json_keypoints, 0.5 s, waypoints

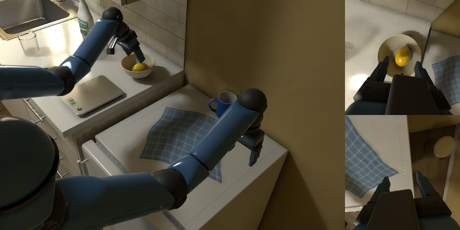R 680 -211 147, 7 0 -100, 3 -100 0, 74. L 745 425 174, 42 2 -91, 7 -100 1, 71. Camera 64 -546 922, 50 54 -68, 74 -67 2
{"right": {"points": [672.1, -211.1, 267.1, 678.6, -163.8, 147.3, 681.7, -257.7, 147.3]}, "left": {"points": [694.6, 422.1, 283.5, 747.6, 379.3, 174.7, 741.5, 470.1, 174.1]}}

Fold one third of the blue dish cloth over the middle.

{"right": {"points": [658.2, -200.3, 244.8, 666.3, -161.0, 126.0, 677.4, -233.2, 125.3]}, "left": {"points": [645.8, 332.3, 270.5, 694.1, 303.8, 159.4, 683.3, 368.8, 157.5]}}
